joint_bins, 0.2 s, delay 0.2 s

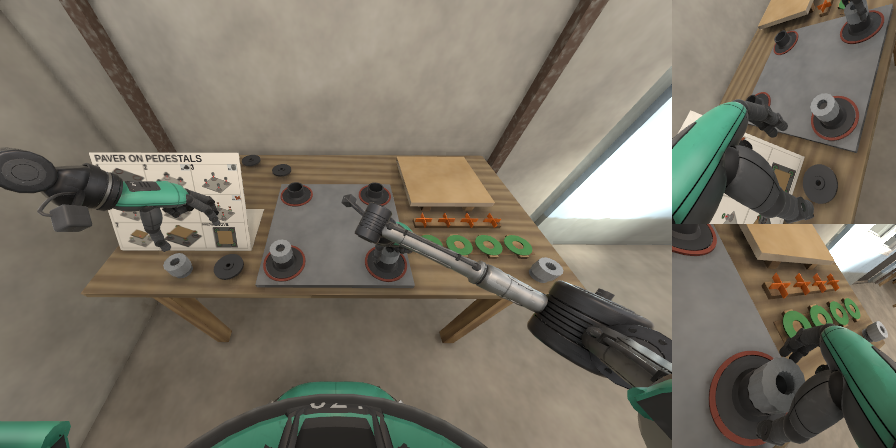R joints 43 30 -64 102 13 -108 107, 466 -149 68, 0 0 -100, 57 -82 0, 76, tips 15 1 124, 24 93 125, 7 92 125, -10 39 65, -22 39 59. L joints 94 94 -95 123 100 -50 -21, 401 298 232, 0 0 -100, -71 70 0, 84, tips 15 2 124, 23 -96 126, 6 -96 125, -10 -40 66, -21 -39 59. Torso joints 310. Base. Head 0 45. Camera 108 0 585, 66 0 -75, 0 -100 0

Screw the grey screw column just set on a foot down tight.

128 145 123 142 130 157 98 202 128 128 128 128 128 128 128 128 128 128 128 129 128 128 128 128 128 128 128 128 128 128 223 128 128 128 128 128 128 128 128 128 128 128 128 128 128 128 128 128 128 128 128 128
